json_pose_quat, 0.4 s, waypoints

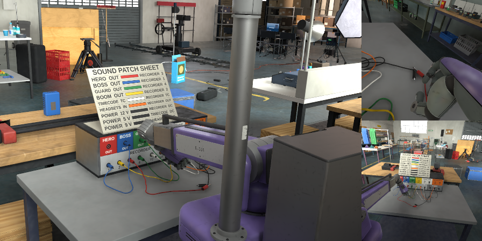R 621 -98 98, 31 -29 -91, -73 -68 -3, 7, tips 18 30 104, 18 66 105, 6 36 87, -9 31 78, -18 32 70. Base. Camera -695 729 751, 81 -51 -28, -52 -85 4
{"arm": {"position": [0.621, -0.098, 0.098], "rotation": [0.075, 0.895, -0.390, 0.204], "gripper": 0.007, "thumb": [0.018, 0.030, 0.104], "index": [0.018, 0.066, 0.105], "middle": [0.006, 0.036, 0.087], "ring": [-0.009, 0.031, 0.078], "little": [-0.018, 0.032, 0.070]}, "base": [0.000, 0.000, 0.000]}

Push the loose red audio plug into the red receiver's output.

{"arm": {"position": [0.559, -0.160, 0.044], "rotation": [0.120, 0.810, -0.544, 0.184], "gripper": 0.006, "thumb": [0.017, 0.029, 0.104], "index": [0.017, 0.066, 0.105], "middle": [0.006, 0.036, 0.086], "little": [-0.017, 0.033, 0.071]}}
